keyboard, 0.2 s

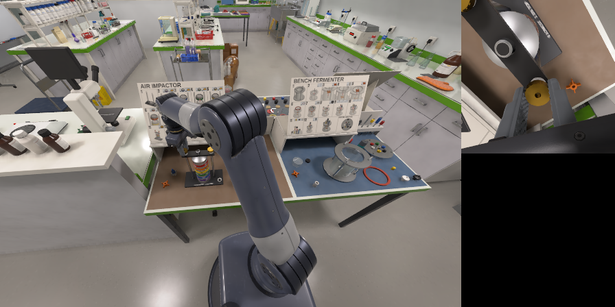R -205 505 458, -1 100 0, -24 0 -97, 26. Base. Head -6 49. Camera 751, 0 75 66, 100 0 0

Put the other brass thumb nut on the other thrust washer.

> e17 z14
